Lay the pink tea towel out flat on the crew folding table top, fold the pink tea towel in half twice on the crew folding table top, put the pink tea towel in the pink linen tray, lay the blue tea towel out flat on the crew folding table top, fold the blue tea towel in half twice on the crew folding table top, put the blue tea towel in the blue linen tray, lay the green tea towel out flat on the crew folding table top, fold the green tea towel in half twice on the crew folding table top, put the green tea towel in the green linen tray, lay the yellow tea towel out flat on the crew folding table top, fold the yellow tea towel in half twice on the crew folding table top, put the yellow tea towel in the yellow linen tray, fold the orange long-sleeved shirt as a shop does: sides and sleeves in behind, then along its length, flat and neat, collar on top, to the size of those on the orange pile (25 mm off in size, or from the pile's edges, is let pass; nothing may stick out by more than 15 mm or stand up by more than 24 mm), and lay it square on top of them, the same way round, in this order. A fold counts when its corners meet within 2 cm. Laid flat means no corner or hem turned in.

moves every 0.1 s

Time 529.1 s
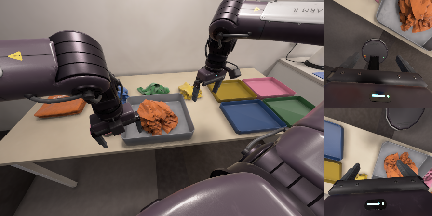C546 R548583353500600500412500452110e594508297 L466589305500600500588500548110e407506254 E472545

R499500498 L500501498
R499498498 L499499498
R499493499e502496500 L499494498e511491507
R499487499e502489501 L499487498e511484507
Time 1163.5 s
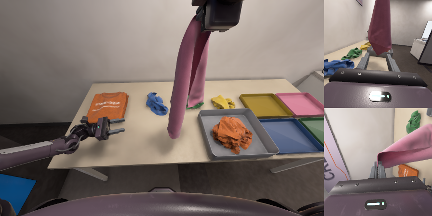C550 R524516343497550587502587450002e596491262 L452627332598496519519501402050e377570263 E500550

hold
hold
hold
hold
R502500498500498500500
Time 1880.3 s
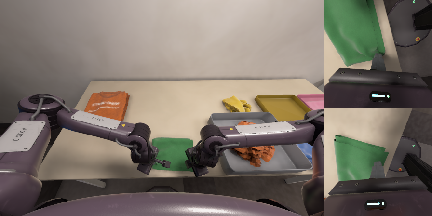C550 R535658292494599511532512406000e609565289 L489658294511599511460514410000e414567304 E500550

R494509499497511502500 L500509498
R496509499498507501500 L498509497
R498509499499504501500 L496509496
R499509499 L494509496
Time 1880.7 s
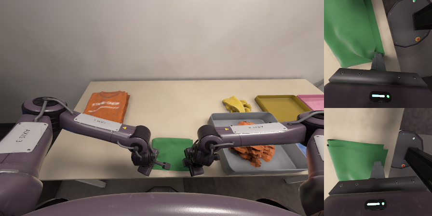C550 R533662292493600507518508402000e608568290 L488662293510599511459514410000e413569303 E500550

R499508499500500500500 L495508496
R499508499 L496508497
R500509499 L497509498e500499501
R500508499e499500501 L499509499e501499501
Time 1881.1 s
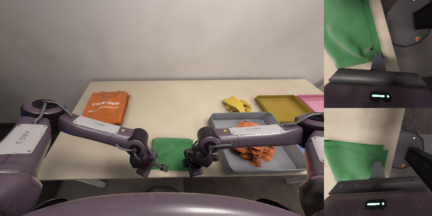C550 R533665292493600507517508402000e607569289 L487665292510599511459514410000e412570302 E500550

R500507499 L500507499
R500505500 L499505499
R500504499 L499504498
hold
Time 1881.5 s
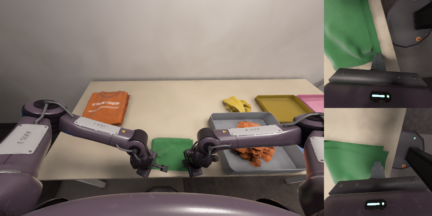C550 R533667292493600507518508402000e607570290 L487667292511599511460514410000e412571302 E500550

hold
L499504498
hold
L499505498
R501504500 L499506498
R503504500
R505503500
R506503500
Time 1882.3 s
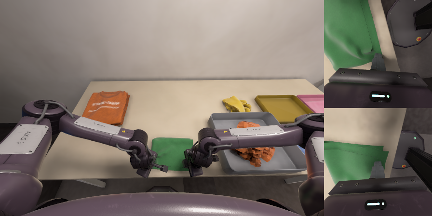C550 R534667292493600507518508402000e608569289 L487667292511599511460515410000e413571303 E500550

R507503500
R507503500
R507504500
hold
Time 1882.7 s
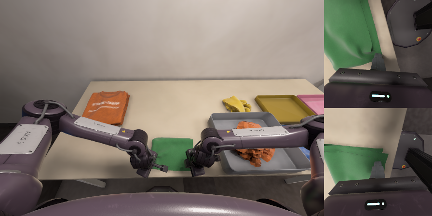C550 R536667292493600507518508402000e610569287 L487667292511599511460515410000e412571303 E500550

R504503499
hold
hold
hold
R503503500
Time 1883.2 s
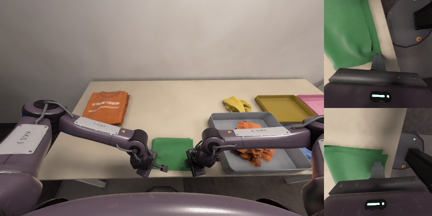C550 R537667292493600507518508402000e610569287 L487667292511599511460515410000e412571302 E500550

R504503500
R505503500
R506503499
R507503499
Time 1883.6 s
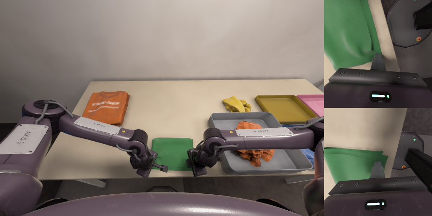C550 R538666292493599507517508402000e612568286 L487667292511599511460515410000e412571302 E500550

R508503499
R508503499
R508503499
hold
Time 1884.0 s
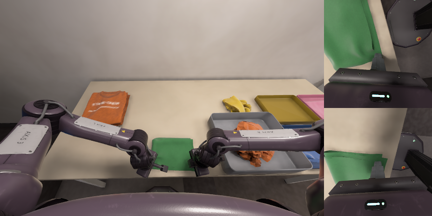C550 R541667293493600507518508402000e614567284 L487667292511599511460515410000e412571302 E500550

R504503499
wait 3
L499505498
R501502499 L499504499
R501500499 L499502498
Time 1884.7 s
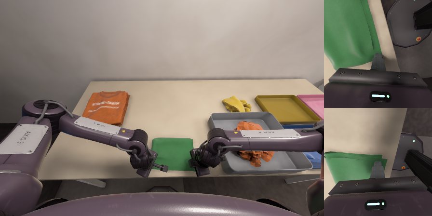C550 R541666292493600507518508402000e614567283 L487667292511599511460514410000e412571302 E500550

R501497499500501500500 L499499498
R501496498500504500500 L498497499
R501495498499507499514 L498495499500501500514
R501496498499511499508 L498494499501503500507
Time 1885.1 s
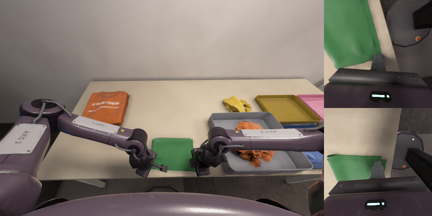C550 R542664292494600506510507401000e614566283 L486664291511599511458514410000e412570302 E500550

R501497498498514499511 L497493500501503500509
R502497497498516499500 L497494500500503500500
R502497497498517499500 L498495500500504499510
R502497497498518499500e499496503 L497495500501504499500
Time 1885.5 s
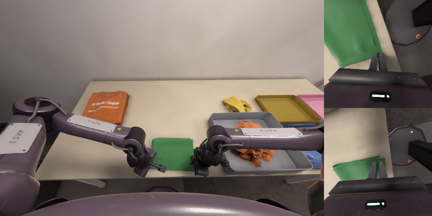C550 R543662291497600505485504401011e614567283 L485662292512599511454515413005e410568302 E500550

R502498497498517499513e499496503 L497494499501503500509
R502498497499517499500e499498502 L497494499500503500500
R502497497499517499505e499499502 L498494500500503500503
R501496498498517499500e499498503 L498494500501503500500
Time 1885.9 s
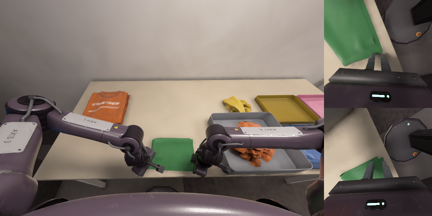C550 R544661290499600503460502409025e613566284 L484658292512599511450515415016e408565301 E500550

R501497498498517499504e499498503 L498495500501504499503
R501498498498516499500 L497495500500504499500
R501498497498515500500 L497495499500503500500
R501498497499511500500 L498497498
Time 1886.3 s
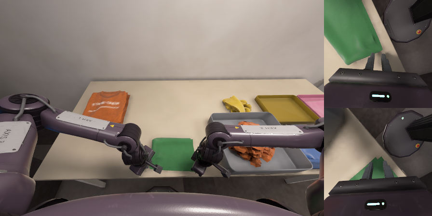C550 R544659290500600500441500419029e613566284 L483656292513599511446516418019e406563301 E500550

R501500498500506500500 L499499499501501500500
R500501499500503500500
L500501499
hold
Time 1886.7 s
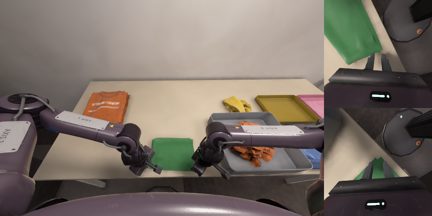C550 R545659289500600500436500423029e614566284 L483655292513598511445517418019e406563301 E500550

hold
R500501500500497500505
R500501502500494500511
R501502505500490500500
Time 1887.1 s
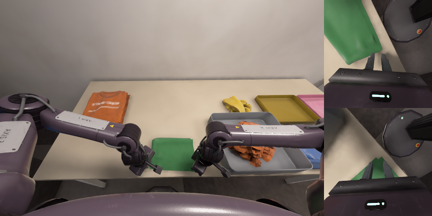C550 R545659290500600500441500419029e613566284 L483655292513598511445517418019e406563301 E500550

R502502508501486500519
R503503510501483499500
R503503510501482499519
R502503510500482500500
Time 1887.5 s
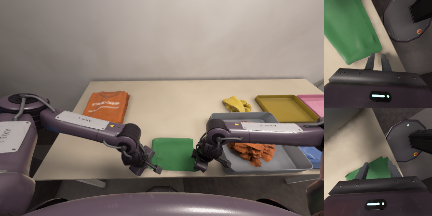C550 R546660295501600501464501407057e613565284 L483655292513598511445517418019e406563301 E500550

R503503510500482500509
R503503510501482500500e500493503
R503503510501482500508
R502503510500483500500
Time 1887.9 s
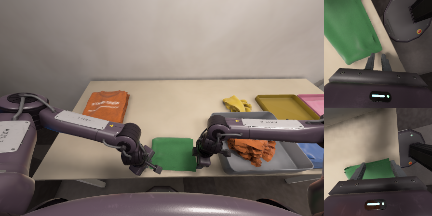C550 R547660300500600501490501400074e613563285 L483654292513598511445517418019e406563301 E500550

R502503509500485500500
R501502506501489500500
R501501503501493500500
hold
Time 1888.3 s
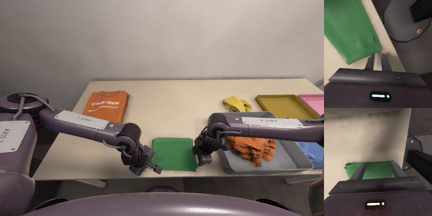C550 R548661302500600502505502400074e613562285 L483654292513598511445517418019e406562301 E500550

R500501500500499500505
hold
hold
hold
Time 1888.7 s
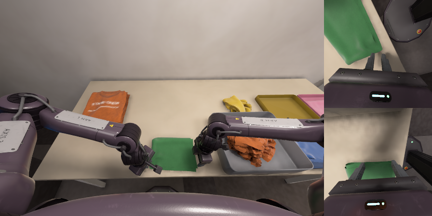C550 R548661302500600501506502400079e613562285 L483654292513598511445517418019e406563301 E500550

R500501499500500500497
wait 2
R499502499
R499504499500499499500
R499507500500498499500
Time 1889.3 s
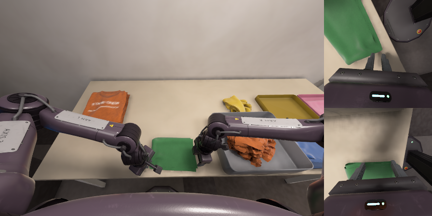C550 R548661302500600501506501400076e613563285 L483654292513598511445517418019e406563301 E500550

R498509500500497500500
R498510500
R498509500
R499508500
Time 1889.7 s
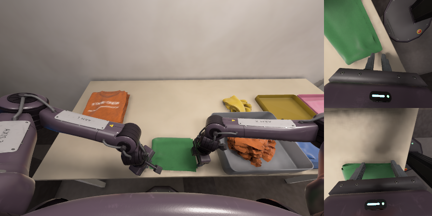C550 R547665303500600501509501400076e612564286 L483654292513598511445517418019e406563301 E500550

R499507499
R499506499
hold
hold
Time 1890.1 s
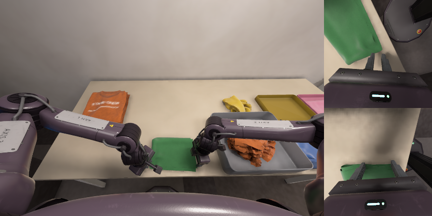C550 R547666303500600502509502400076e612565287 L483655292513598511445517418019e406563301 E500550

hold
R500505499500500500503
hold
R500504499500500500507
hold
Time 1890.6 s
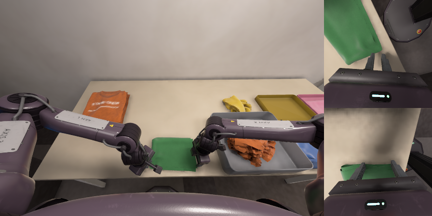C550 R547666303500600502509502400077e612565286 L483655292513598511445517418019e406563301 E500550

hold
hold
R500505499500500499504
R500505500
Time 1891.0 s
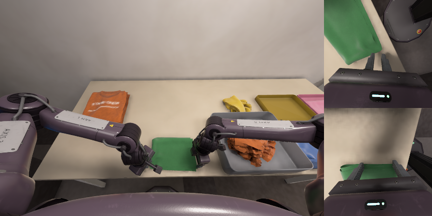C550 R547666303500600502509502400085e612565287 L483655292513598511445517418019e406563301 E500550

R500504501
hold
R500505502
R500505503
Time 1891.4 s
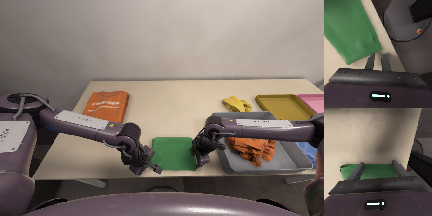C550 R547666304500600501509501400085e611565287 L483655292513598511445517418019e406563301 E500550

hold
R500505502
hold
hold
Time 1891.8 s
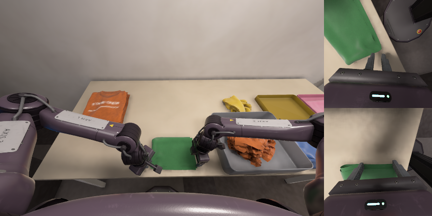C550 R547666305500600501510501400085e611565287 L483655292513598511445517418019e406563301 E500550

hold
R500502500
R500499500500501500500
R499495501500504500497
R498492500500507500500
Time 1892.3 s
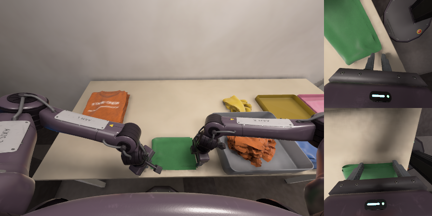C550 R546665305500600501505501400086e611565287 L483654292513598511445517418019e406562301 E500550

R496494500499510500500
R495498500498513500490
R495502501498515500497
R495504501498515500500e494499505
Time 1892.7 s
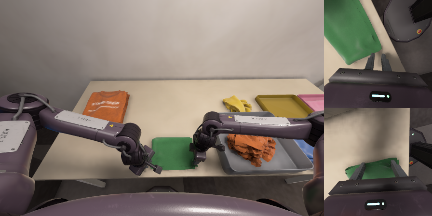C550 R545664305500600499485499401076e610565288 L483655292513598511445517418019e406563301 E500550

R496504501499513500500
R497505500499510500500
R498506499499506500500
R499506500500502500497
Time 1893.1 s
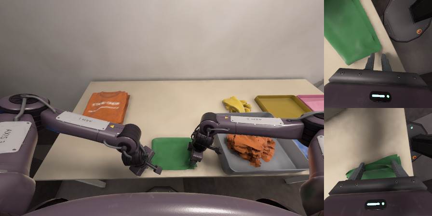C550 R544667306500600497473497404080e608567289 L483656292513598511445517418019e406563301 E500550

R499507499
R500508499
R500509499
R500509499499500500500
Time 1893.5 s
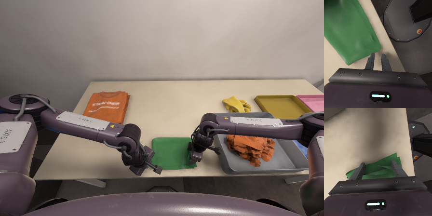C550 R544668307500600499472499404077e608568290 L483656292513598511445517418019e406563301 E500550

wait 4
R500509498498500500505
hold
hold
hold
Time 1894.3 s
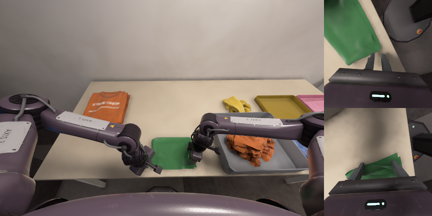C550 R544668307500600499472499404081e608568290 L483656292513598511445517418019e406563301 E500550

hold
hold
R500509498498500500504
hold
R501509497498499500505
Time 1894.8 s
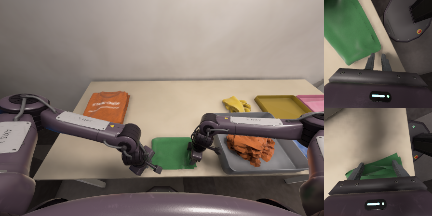C550 R544668307499600499472499404087e608568290 L483656293513598511445517418019e406563301 E500550

R501509496499498500500
R501509495498497500500
R501509494498497499500
R501509493498497499500
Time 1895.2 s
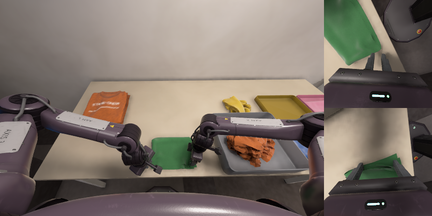C550 R544668306500600500475500403089e608568289 L483656292513598511445517418019e406563301 E500550

R501508492497497500500
hold
hold
R502508493
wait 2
